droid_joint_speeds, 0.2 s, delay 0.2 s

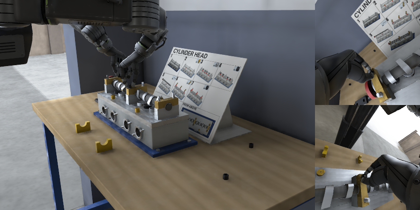R joints 85 25 -101 83 126 -77 -97, 450 -47 175, 0 0 -100, -82 57 1, 3, tips 12 28 105, 13 51 107, 5 36 62, -8 34 56, -18 33 50. L joints 95 46 -116 119 42 -66 92, 505 153 174, 0 0 -100, -100 -4 0, 2, tips 13 -27 104, 13 -48 105, 5 -37 61, -8 -34 54, -18 -33 49. Torso joints 834. Base. Camera -42 -1058 442, 49 82 -30, 85 -52 -3

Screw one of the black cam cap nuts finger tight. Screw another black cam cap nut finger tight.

[0.07, 0.41, -0.12, 0.59, -0.34, 0.99, 1.38, 0.99, 0.006, 0.046, -0.020, 0.009, -0.042, -0.018, 0.004, -0.002, -0.014, 0.000, 0.000, -0.005, -0.001, 0.000, -0.008, 0.43, -0.08, -0.56, -0.41, 1.70, 1.14, -2.58, 1.00, -0.001, -0.007, -0.003, 0.003, 0.014, -0.007, 0.000, -0.001, -0.005, 0.000, 0.000, -0.008, -0.002, 0.000, -0.007, 0.000, 0.000, 0.000, 0.00]
